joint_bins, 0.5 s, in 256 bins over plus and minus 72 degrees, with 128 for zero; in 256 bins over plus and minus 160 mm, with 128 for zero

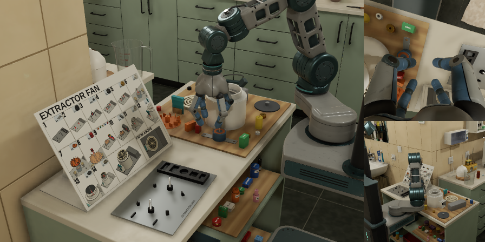R joints 49 -99 15 105 -1 60 -9, 404 156 123, 0 1 -100, 51 86 0, 57, tips 0 -38 157, 38 0 158, 0 38 157, -38 0 157. Torso joints 520. Base. Camera -175 1286 797, 46 -75 -47, -86 -51 -1

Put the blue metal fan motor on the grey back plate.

140 130 120 140 128 123 110 91 128 128 128 128 128 128 128 128 128 128 128 128 128 128 128 128
